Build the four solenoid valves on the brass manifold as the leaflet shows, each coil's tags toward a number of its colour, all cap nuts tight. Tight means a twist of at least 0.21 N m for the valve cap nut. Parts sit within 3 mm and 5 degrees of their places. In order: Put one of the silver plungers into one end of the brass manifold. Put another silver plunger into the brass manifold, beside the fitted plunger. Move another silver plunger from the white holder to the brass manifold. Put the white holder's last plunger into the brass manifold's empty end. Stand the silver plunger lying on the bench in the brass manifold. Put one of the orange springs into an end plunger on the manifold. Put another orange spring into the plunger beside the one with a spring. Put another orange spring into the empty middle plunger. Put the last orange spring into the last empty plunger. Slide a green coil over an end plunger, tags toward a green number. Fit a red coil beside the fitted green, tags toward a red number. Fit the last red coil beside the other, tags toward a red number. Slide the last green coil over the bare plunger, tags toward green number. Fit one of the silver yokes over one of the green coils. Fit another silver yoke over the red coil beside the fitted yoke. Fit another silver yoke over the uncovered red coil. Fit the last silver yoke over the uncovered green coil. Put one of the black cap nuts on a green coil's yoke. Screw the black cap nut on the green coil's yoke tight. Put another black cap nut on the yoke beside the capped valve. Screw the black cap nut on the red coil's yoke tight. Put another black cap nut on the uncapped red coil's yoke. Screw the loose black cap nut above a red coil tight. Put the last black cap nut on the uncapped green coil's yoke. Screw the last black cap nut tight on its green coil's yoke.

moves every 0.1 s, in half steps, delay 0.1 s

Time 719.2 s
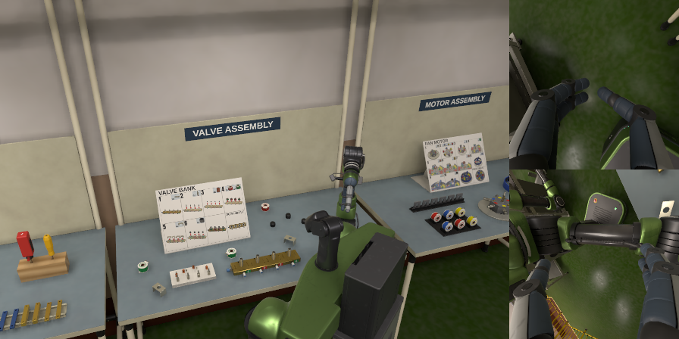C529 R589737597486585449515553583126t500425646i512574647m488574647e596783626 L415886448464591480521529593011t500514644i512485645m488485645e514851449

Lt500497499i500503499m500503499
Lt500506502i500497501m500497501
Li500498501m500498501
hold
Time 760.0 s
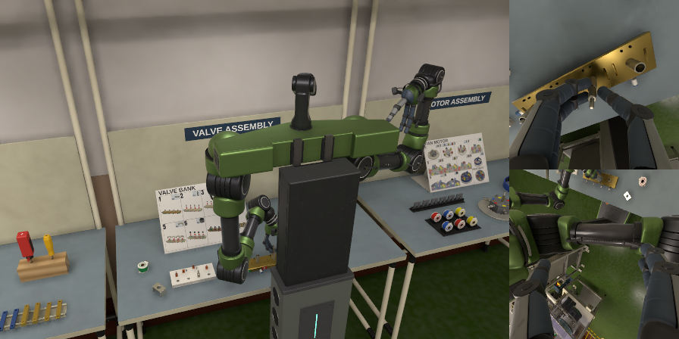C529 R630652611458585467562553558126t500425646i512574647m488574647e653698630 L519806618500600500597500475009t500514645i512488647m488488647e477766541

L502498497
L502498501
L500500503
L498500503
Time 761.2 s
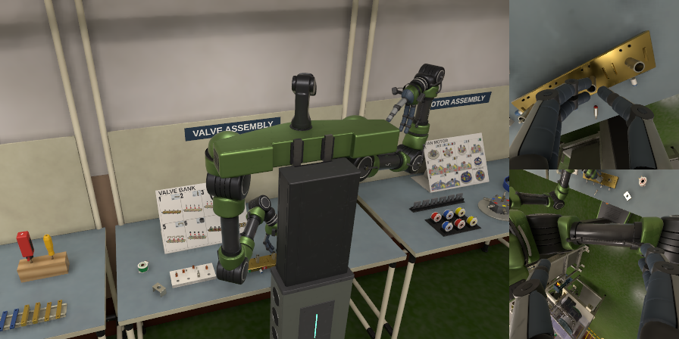C529 R630652611458585467562553558126t500425646i512574647m488574647e653698630 L520806618500600500597500475009t500514645i512488647m488488646e477766541

L497488498t500503500i500497500m500497500
L495476497
L480458490500492500500i500497500
L456450483500484500500
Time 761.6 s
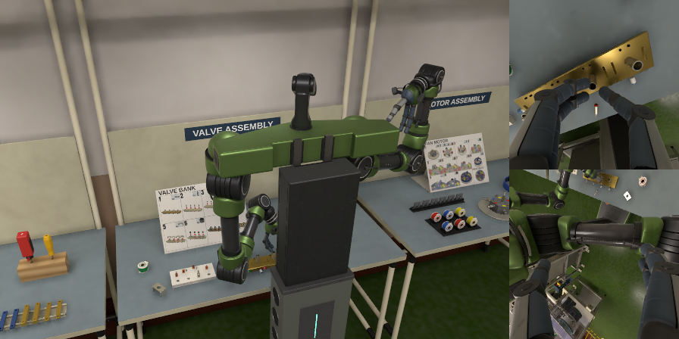C529 R630652611458585467562553558126t500425646i512574647m488574647e653698630 L519803618500600500597500475013t500516645i512486647m488485646e477766541

L416458470500472500500
L384476456500462500500
L364492450500452500500
L357500449499448502500
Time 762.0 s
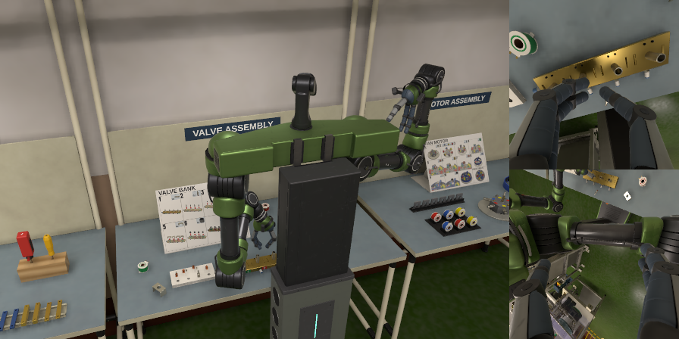C529 R630652611458585467562553558126t500425646i512574647m488574647e653698630 L504797613501600500600499493015t500517645i512485647m488485647e476766533

L354500453499444502500
L354498453499442502500
L353498451499442502500
L354498450500442503500
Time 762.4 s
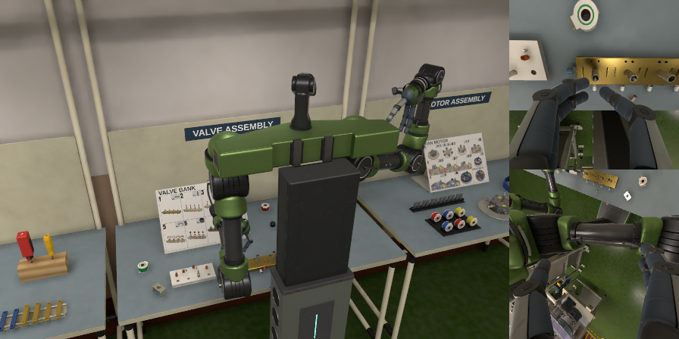C529 R630652611458585467562553558126t500425646i512574647m488574647e653698630 L475797603502600500595498531015t500517645i512484647m488485647e484763519

L355498448499444504500
L358502448498444503500
L361514450498448503500
L371530454499452502500
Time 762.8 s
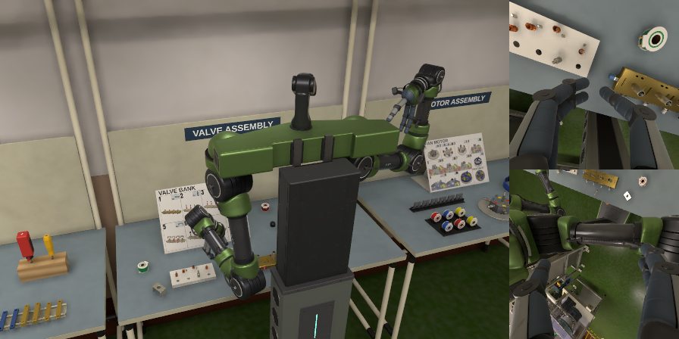C529 R630652611458585467562553558126t500425646i512574647m488574647e653698630 L453797596501600500581499558015t500517645i512484647m488485647e492763521

L404550466499464502500
L442558481499478504500
L474546491499490504500
L492528497
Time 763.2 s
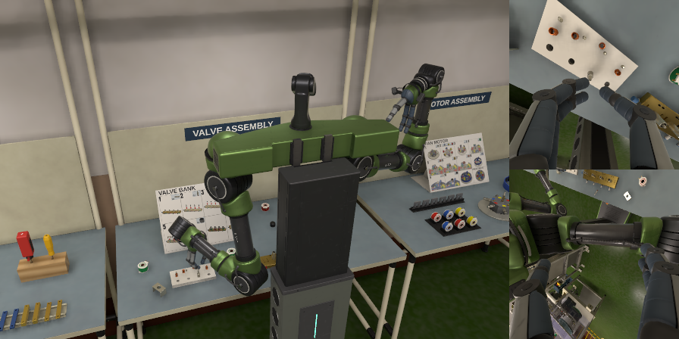C529 R630652611458585467562553558126t500425646i512574647m488574647e653698630 L438806591501600500568499574015t500517645i512484647m488485647e494764527

hold
hold
hold
hold
L497520498
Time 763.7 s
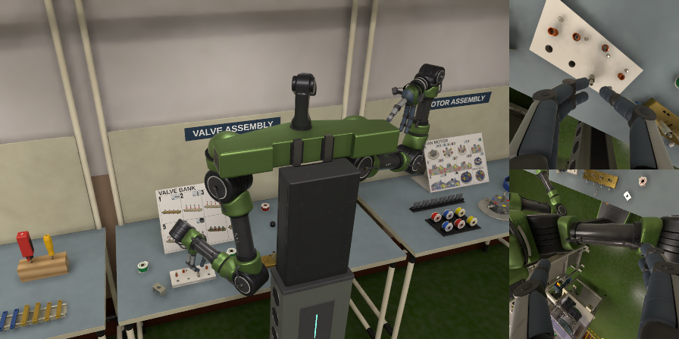C529 R630652611458585467562553558126t500425646i512574647m488574647e653698630 L438807591500600500567500574015t500517645i512484647m488485647e494763527

L494540498
L494550498
L497544498
L497532498
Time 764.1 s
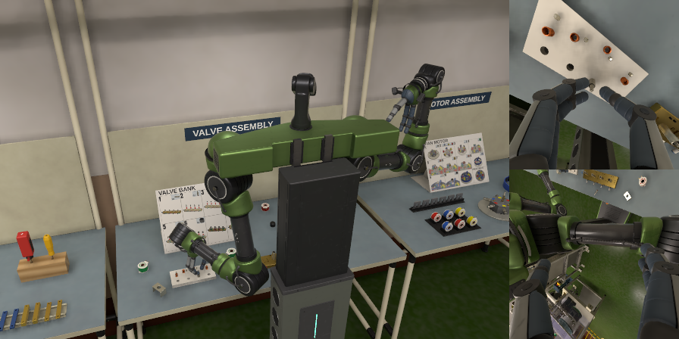C529 R630652611458585467562553558126t500425646i512574647m488574647e653698630 L437812591500600500567500574015t500517645i512484647m488485647e494763527

L500522497
L500512497
hold
L500502497
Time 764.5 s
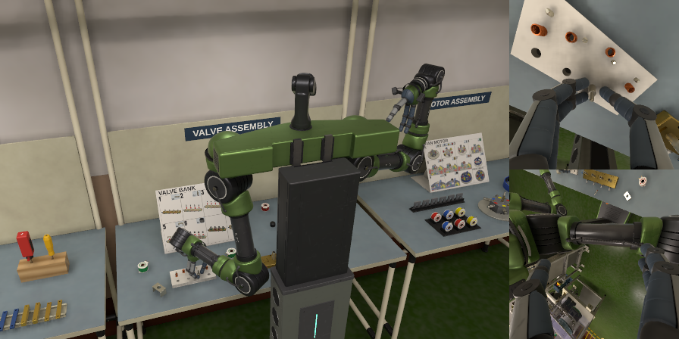C529 R630652611458585467562553558126t500425646i512574647m488574647e653698630 L437817591500600500567500574015t500517645i512484647m488485647e495763527

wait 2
Lt500496500i500504500m500504500
Li500505500m500505500
Lt500496500i500505500m500505500
Lt500496500i500505500m500505500
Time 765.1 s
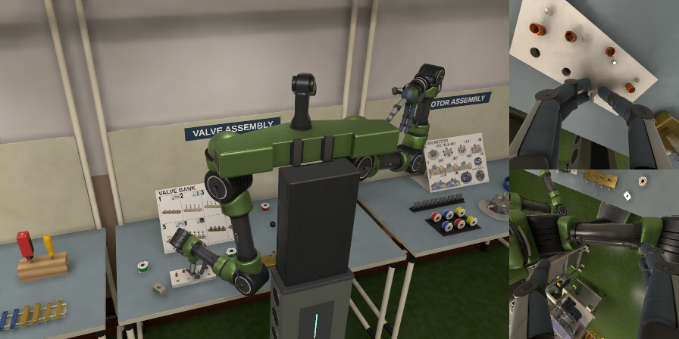C529 R630652611458585467562553558126t500425646i512574647m488574647e653698630 L437817591500600500567500574007t500513645i512489647m488489647e495763527

Lt500496500i500505500m500505500
Lt500496500i500505500m500505500
Lt500499500i500501500m500501500
Lt500499499i500501499m500501499
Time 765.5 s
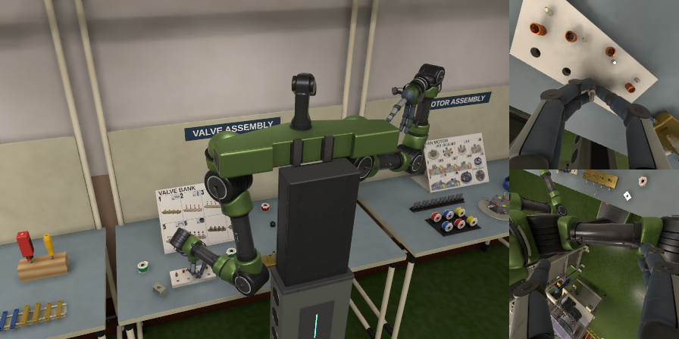C529 R630652611458585467562553558126t500425646i512574647m488574647e653698630 L437817591500600500567500574002t500511646i512492647m488492647e495763527

L498498499
L498484499
L500462500t500498499i500502499m500502499
L507436500502504501500
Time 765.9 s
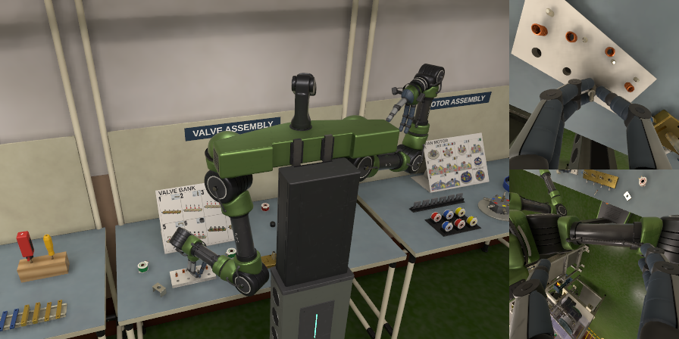C529 R630652611458585467562553558126t500425646i512574647m488574647e653698630 L437815591500600500567500574002t500511645i512492647m488492647e495763527

L523418506502510501500
L556414518503526502500
L592422529504544501500
L622448536507554500500
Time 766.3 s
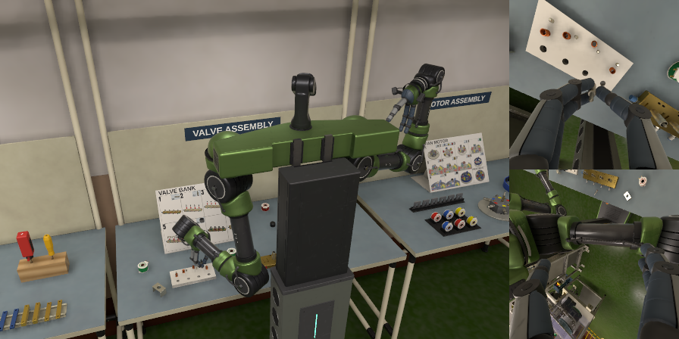C529 R630652611458585467562553558126t500425646i512574647m488574647e653698630 L443802593498600502574500567002t500511645i512492646m488492646e494763525

L638472537508558499500
L645490535513558499500
L647498529517558500500
L648500530517558500500
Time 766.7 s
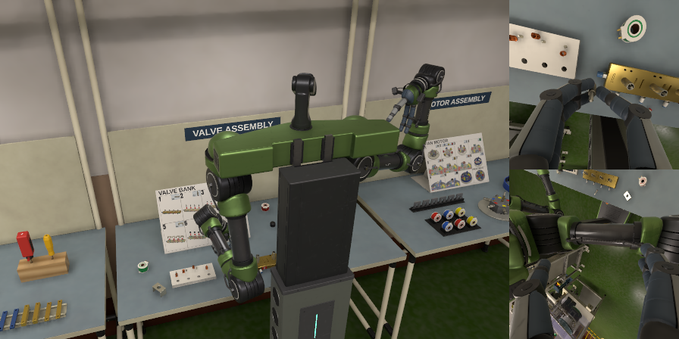C529 R630652611458585467562553558126t500425646i512574647m488574647e653698630 L471797601499600509594498533002t500510645i512492646m488492646e489761513

L650500534516558499500
L650498541513558499500
L649500543510556500500
L650502541511554498500
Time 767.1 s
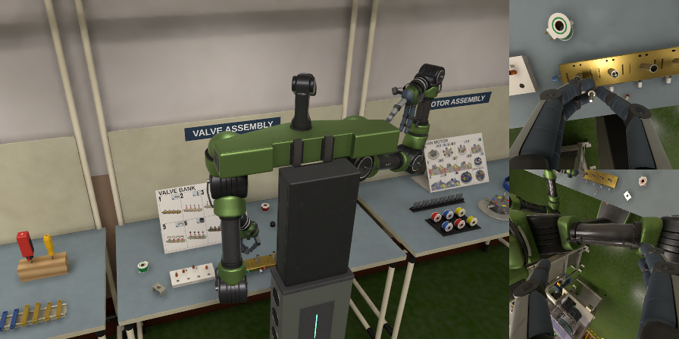C529 R630652610458585467562553558126t500425646i512574647m488574647e653698630 L494797607501599516600499503001t500510645i512492646m488492646e479762513

L651504539511552498500
L650504538512548497500
L644504536510542497500
L617512529507532497500
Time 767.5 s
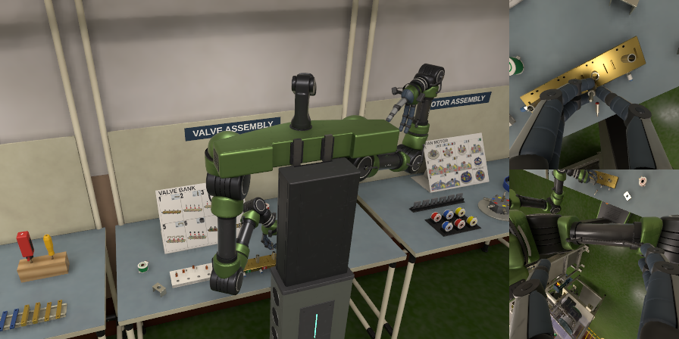C529 R630652611458585467562553558126t500425646i512574647m488574647e653698630 L520797614506598521596500472001t500510645i512492646m488492646e473765526

L585520522504524498500
L546518511
L519512504
hold
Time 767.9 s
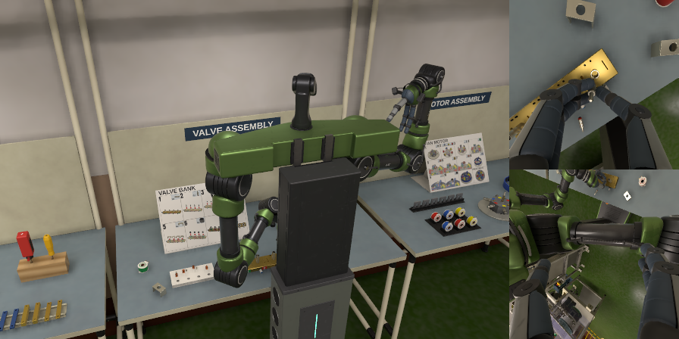C529 R630652611458585467562553558126t500425646i512574647m488574647e653698630 L535800618509597522592500460001t500510645i512492646m488492646e476766537

L498502499
hold
hold
hold
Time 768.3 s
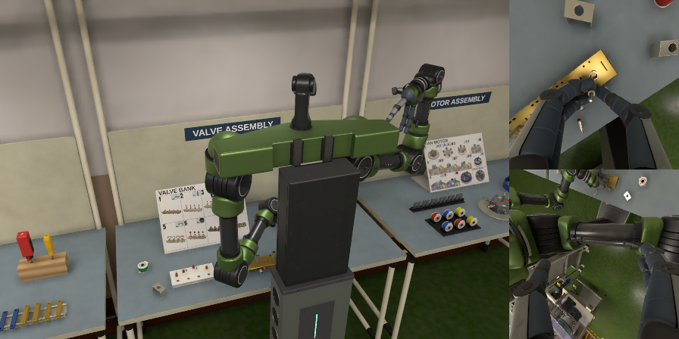C529 R630652611458585467562553558126t500425646i512574647m488574647e653698630 L535801618510597522592500460001t500510645i512492646m488492646e476766537

L506504509503500502500
L512510518505498506500
L510512517
L506510509
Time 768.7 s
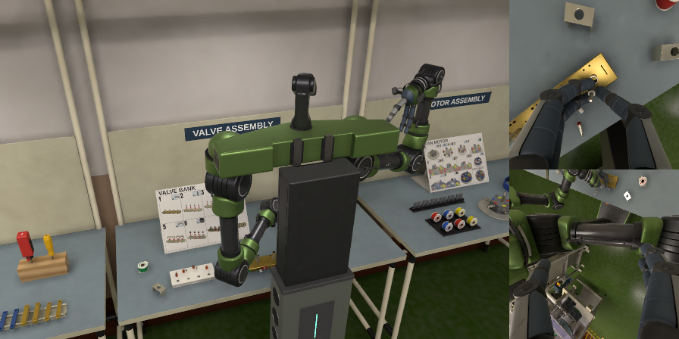C529 R630652611458585467562553558126t500425646i512574647m488574647e653698630 L536802621507597524592503460001t500510645i512492646m488492646e477766540

L502508501
hold
L500504497
L498504499
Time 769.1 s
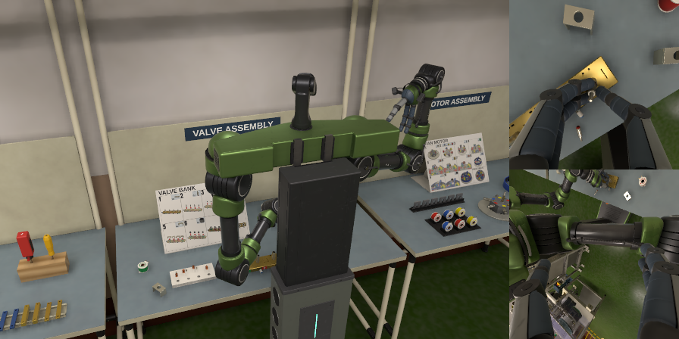C529 R630652611458585467562553558126t500425646i512574647m488574647e653698630 L537803621507597524592503461001t500510645i512492646m488492646e477766540

hold
L500502497
L499502494
L497502493499500502500
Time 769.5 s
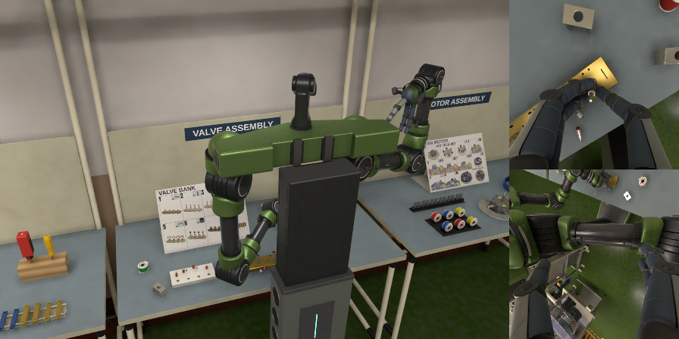C529 R630652611458585467562553558126t500425646i512574647m488574647e653698630 L537804622507597524592503461001t500510645i512492646m488492646e477766540

L498500499492500504500
L500502503483500507500
L503504507475500511500
L503504510471500513500
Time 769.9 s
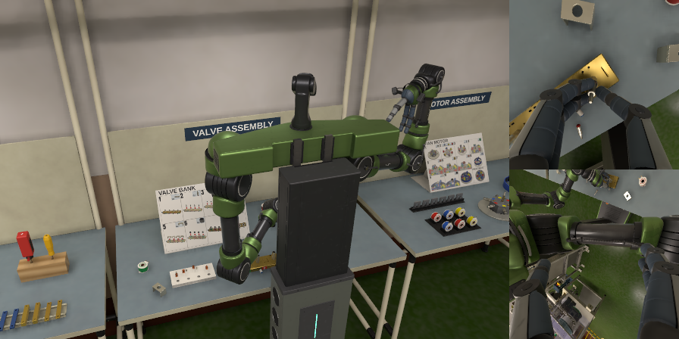C529 R630652611458585467562553558126t500425646i512574647m488574647e653698630 L537805622503599516592504460001t500510645i512492646m488492646e480766545

L503506510475500511500
L503508507480500508500
L502506501489500505500
hold
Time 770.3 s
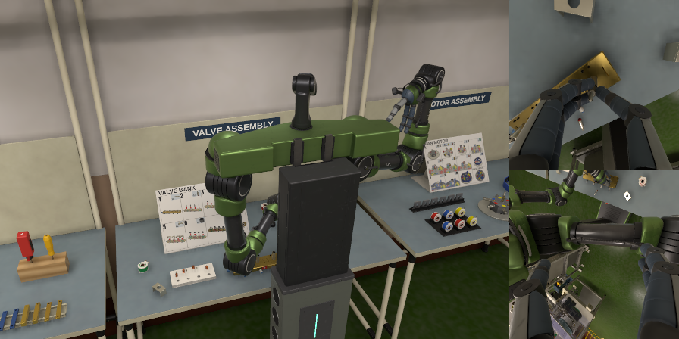C529 R630652611458585467562553558126t500425646i512574647m488574647e653698630 L537806623498600503592503460001t500510645i512492646m488492646e483765552

hold
hold
hold
Lt500499500i500501500
Lm500501500
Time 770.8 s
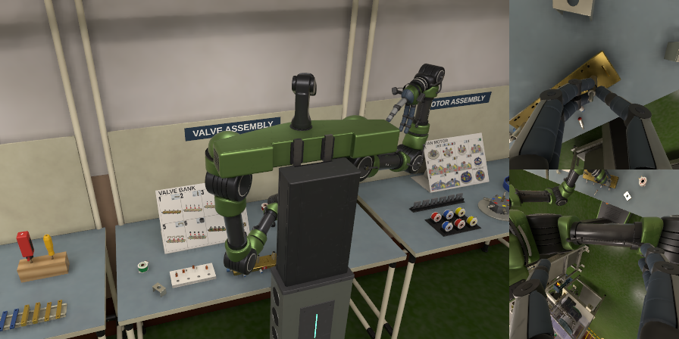C529 R630652611458585467562553558126t500425646i512574647m488574647e653698630 L537806623497600502592504460001t500510645i512492646m488493646e484765553

Lt500501500i500499500m500499500
Lt500502500i500498500m500498500
hold
hold
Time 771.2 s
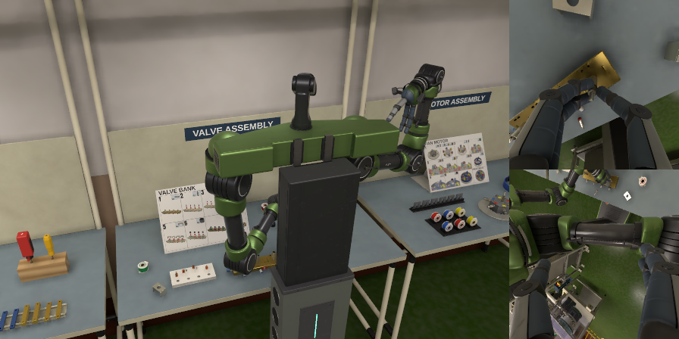C529 R630652611458585467562553558126t500425646i512574647m488574647e653698630 L537806623497600502592504460004t500512645i512491647m488492646e484765553

Lm500498501
L497500498t500499500
Lm500497501
hold
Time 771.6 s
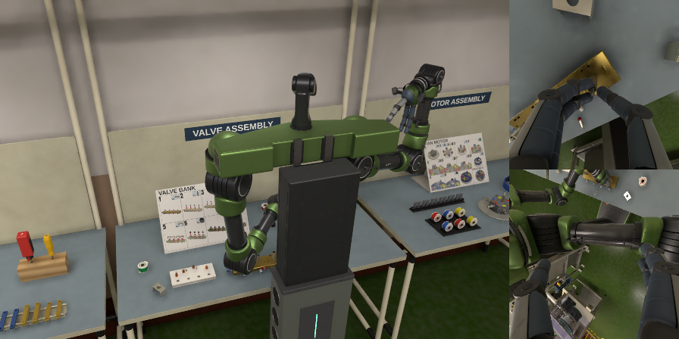C529 R630652611458585467562553558126t500425646i512574647m488574647e653698630 L537806623497600502592504460004t500512645i512490647m488492646e484765553

hold
Li500498500m500497501
Lt500501500
Lm500499500
hold
Lt500501500
L500494497t500508500i500493500m500492500
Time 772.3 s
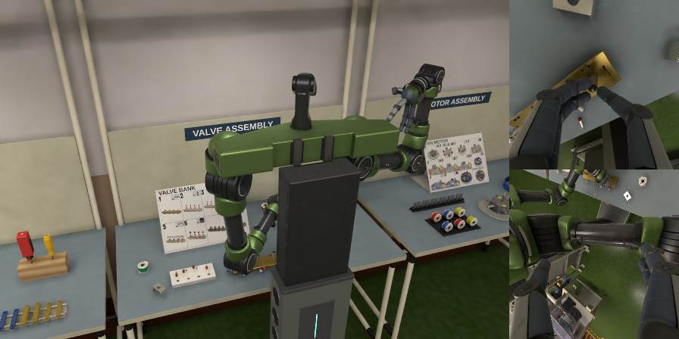C529 R630652611458585467562553558126t500425646i512574647m488574647e653698630 L537807623497600502592504460007t500513645i512488647m488488646e484765553

L501486498t500516500i500484500m500484500
L501482498t500523500i500477500m500477500
L500486500t500520500i500480500m500480500
Lt500512500
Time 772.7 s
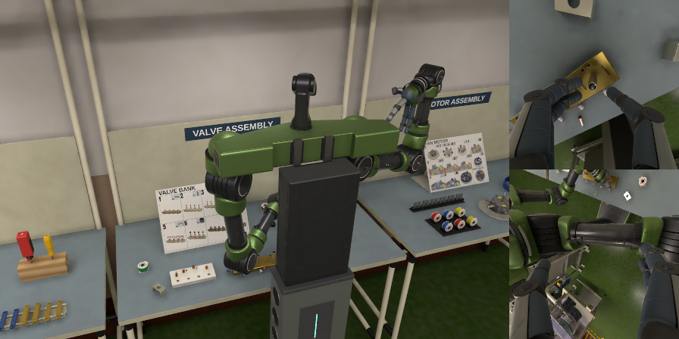C529 R630652611458585467562553558126t500425646i512574647m488574647e653698630 L538805623497600502592504460043t500531646i512471647m488471647e484765553

hold
hold
hold
R498496496 L498496496
R498488496e500490500 L498488496e502488501
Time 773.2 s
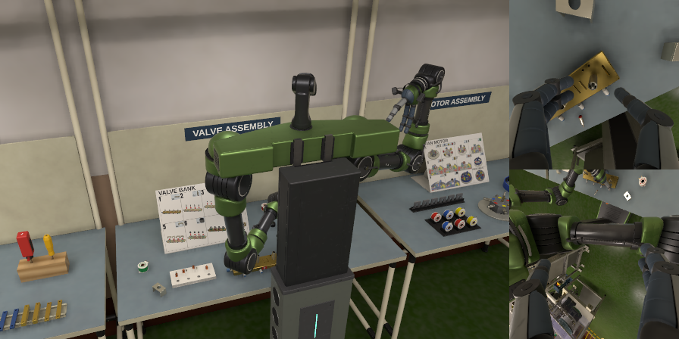C529 R630652611458585467562553558126t500425646i512574647m488574647e653698630 L537804623497600502592504460059t500539645i512463647m488462646e484765553

R498474496e500476500 L498474496e502474501
R498458496e500462500 L500460497e500458503
R498446496e500448500 L500446497e502450504
R498434496e502438501 L500434497e502446504
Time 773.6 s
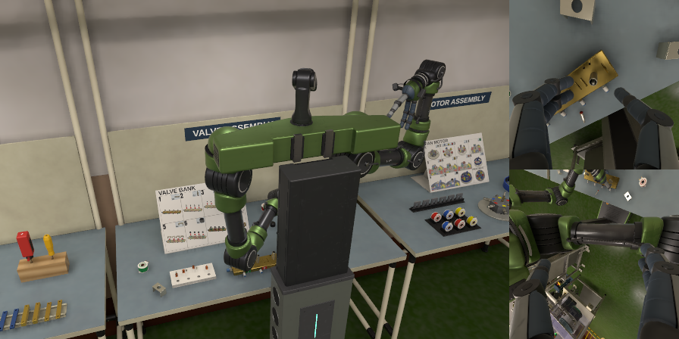C529 R630647611458585467562553558126t500425646i512574647m488574647e653694630 L537799623497600502592504460059t500539645i512463647m488462646e484761553

R498434496e502438501 L498434499e502446504
R498440496e502444501 L498440499e502448504
R498450496e500452500 L498450499e500450503
R498452496e500454500 L500452497e502450501
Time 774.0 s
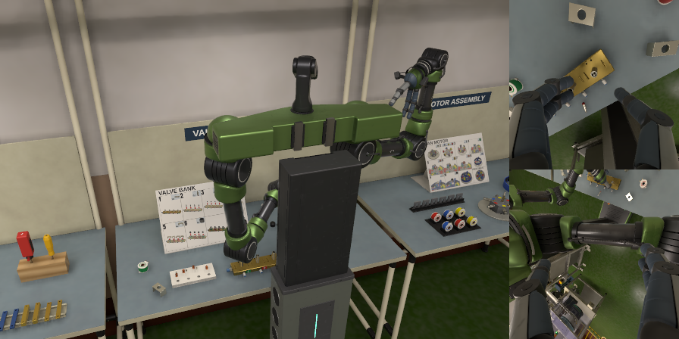C529 R630636611458585467562553558126t500425646i512574647m488574647e653683630 L537788623497600502592504460059t500539645i512463647m488462646e484751554

R498452496e500454500 L500452497e502450501
R498450496e500452500 L498450496e502450501
R496450495e500452500 L498452496e502450501
R496450495e500452500 L497450498e500450503
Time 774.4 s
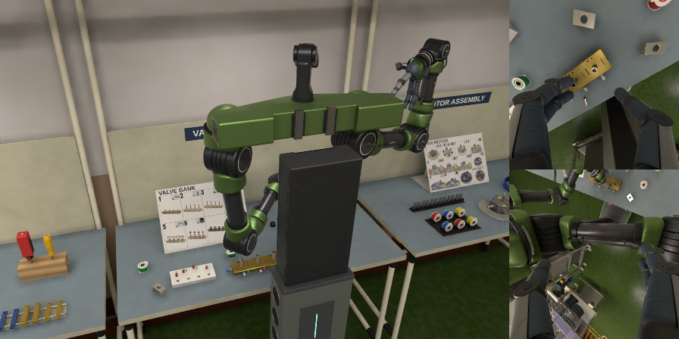C529 R630627611458585467562553558126t500425646i512574647m488574647e653675630 L537779623497600502592504460059t500539645i512463647m488462646e484743554

R498448496e500452500 L498450499e500450503
R498448496e500450500 L498448499e502450504
R498452496e500454500 L500452497e502450501
R498462496e497462498 L500460497e500450500
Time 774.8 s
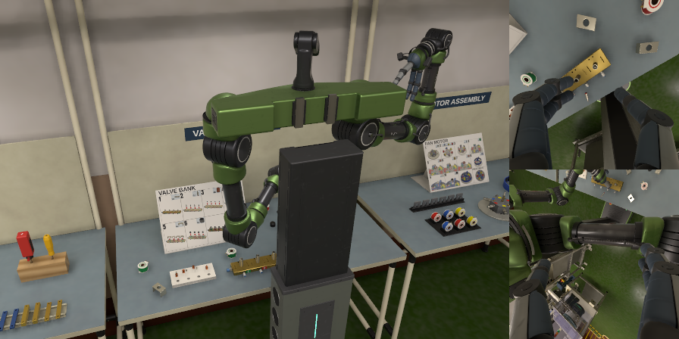C529 R630618611458585467562553558126t500425646i512574647m488574647e653666630 L537771623497600502592504460059t500539645i512463647m488462646e484734554

R498476496 L500476497e500462500
hold
L498496496
R498496496
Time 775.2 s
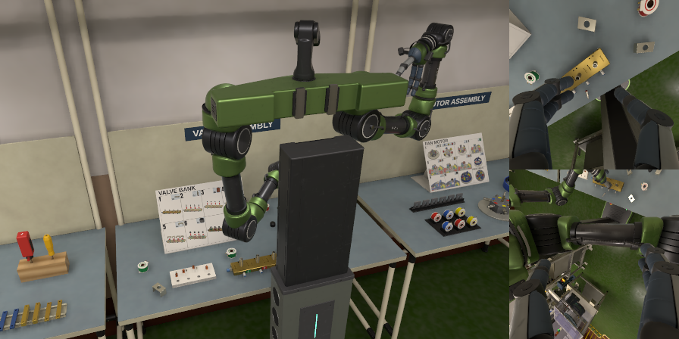C529 R630614611458585467562553558126t500425646i512574647m488574647e653661630 L537767623497600502592504460059t500539645i512463647m488462646e484727553

hold
hold
hold
L479498470501524498500
L462498443506546495500
